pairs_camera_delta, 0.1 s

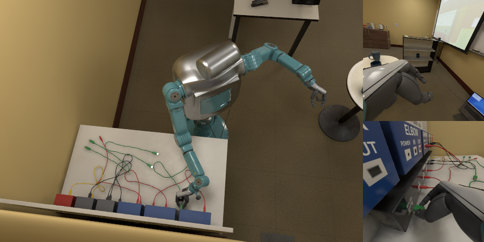R -1 513 1670, -7 91 41, -97 -16 20, 3, tips 16 34 124, 16 59 125, 7 45 62. L 828 -96 1676, 0 95 31, -100 -1 5, 17, tips 15 -25 124, 15 -69 125, 6 -43 74. Base. Camera 1781, -4 -38 -92

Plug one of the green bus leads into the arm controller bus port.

R: position x=+0 y=+1 z=+0 rotation rx=-0.1 ry=+0.0 rz=+0.0 grip=-3 thumb thumb_x=+6 thumb_y=+29 thumb_z=-13 index index_x=+5 index_y=-26 index_z=-12 middle middle_x=+0 middle_y=+0 middle_z=+0 | L: position x=+0 y=+0 z=+0 grip=+1 thumb thumb_x=+0 thumb_y=+0 thumb_z=+0 index index_x=+0 index_y=+0 index_z=+0 middle middle_x=-1 middle_y=+0 middle_z=+0 | base forward=+0 left=+0 turn_left=+0.0
